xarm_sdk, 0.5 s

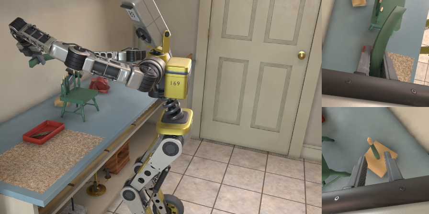R 620 -174 116, 37 60 -71, 85 -53 0, 34. L 557 185 359, -7 -53 -85, -99 14 0, 18. Base. Camera -262 1565 798, 16 -90 -40, -98 -19 3
right.set_servo_cartesian([619.9, -174.2, 115.7, -179.9, -44.8, 58.2])
right.set_gripper_position(259)
left.set_servo_cartesian([556.5, 184.9, 358.5, -180.0, -32.0, -97.9])
left.set_gripper_position(139)
base.move(0.0, 0.0, 0.0)

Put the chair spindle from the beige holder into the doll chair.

right.set_servo_cartesian([633.0, -150.5, 89.5, -180.1, -44.8, 58.3])
left.set_servo_cartesian([556.5, 184.8, 358.9, -180.0, -32.1, -97.8])
left.set_gripper_position(0)
base.move(-0.1, 0.0, 0.0)
